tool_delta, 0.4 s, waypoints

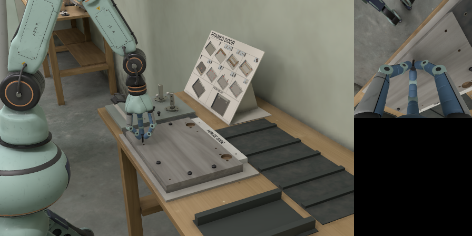R -152 640 1296, 0 100 0, 78 0 62, 9, tips 0 -11 146, 10 6 146, -12 7 146. Base. Camera 699, -2 41 91, 100 5 0

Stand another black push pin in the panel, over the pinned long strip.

R501502504499497500491t500507497i490496495m510494494 B500500500
